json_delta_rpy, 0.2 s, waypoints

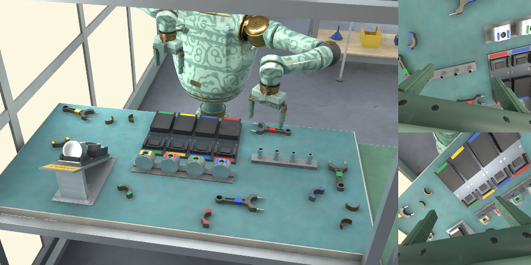R 349 14 332, 0 0 -100, 0 100 0, 110. L 357 464 256, 0 -1 -100, 0 -100 1, 110. Base. Camera 1620 1068 1152, -67 -48 -57, -58 81 1

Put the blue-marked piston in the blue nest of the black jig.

{"right": {"position": {"x": -0.5, "y": -1.3, "z": 0.2}, "rotation": {"roll": 0.1, "pitch": -0.1, "yaw": 0.0}}, "left": {"position": {"x": -0.7, "y": -1.4, "z": 0.9}, "rotation": {"roll": 0.1, "pitch": -0.1, "yaw": 0.0}}, "base": {"forward": 12.3, "left": 26.0, "turn_left": -2.6}}
